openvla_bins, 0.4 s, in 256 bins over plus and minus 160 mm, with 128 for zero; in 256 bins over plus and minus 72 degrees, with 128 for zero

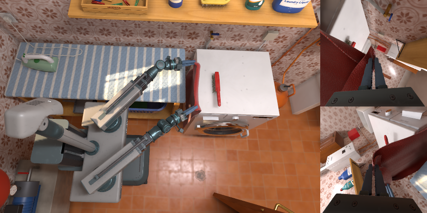R 217 4 1240, 82 -46 35, -45 -12 89, 6. L 224 -297 1345, 96 -15 25, 5 -77 -64, 5. Camera 1400, 2 -33 -95

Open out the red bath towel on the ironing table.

127 138 156 128 128 128 21 128 137 156 128 128 128 0
